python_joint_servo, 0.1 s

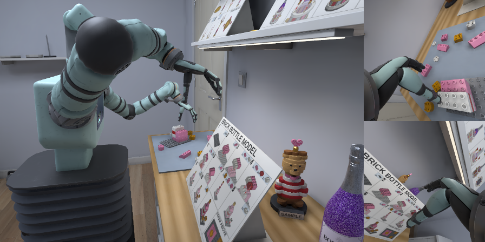R joints 121 87 -81 135 -148 123 -141, 413 -265 384, 16 -27 -95, 93 -27 24, 81, tips 13 -10 103, 18 89 104, 3 89 105. L joints 28 47 3 103 92 -103 22, 505 332 133, 0 0 -100, -87 50 0, 78, tips 13 6 105, 18 -85 105, 3 -85 105. Torso joints 274. Base. Camera 228 -883 504, 19 94 -29, 98 -20 -2
right.servo_j([2.114, 1.511, -1.414, 2.357, -2.584, 2.150, -2.453])
right.gripper.move(0.081)
right.move_thumb(0.013, -0.010, 0.103)
right.move_index(0.018, 0.089, 0.104)
right.move_middle(0.003, 0.089, 0.105)
left.servo_j([0.485, 0.820, 0.046, 1.800, 1.610, -1.797, 0.384])
left.gripper.move(0.078)
left.move_thumb(0.013, 0.006, 0.105)
left.move_index(0.018, -0.085, 0.105)
left.move_middle(0.003, -0.085, 0.105)
torso.move(0.274)
base.move(0.000, 0.000, 0.000)

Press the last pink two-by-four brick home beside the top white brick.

left.servo_j([0.509, 0.808, 0.009, 1.809, 1.500, -1.784, 0.534])
left.move_index(0.017, -0.085, 0.105)
